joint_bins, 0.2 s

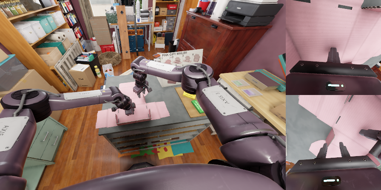R joints 88 7 -103 52 -76 -1 98, 621 -74 88, 13 -5 -99, -61 78 -12, 40. L joints 83 22 -111 87 -46 -15 64, 537 7 17, 29 -24 -92, 96 7 29, 0. Torso joints 790. Base. Head -9 49. Camera 131 -11 648, 65 -10 -75, -15 -99 0

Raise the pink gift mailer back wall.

142 118 104 107 126 169 180 93 130 129 129 130 126 128 130 0 123 128 128 128 128 128
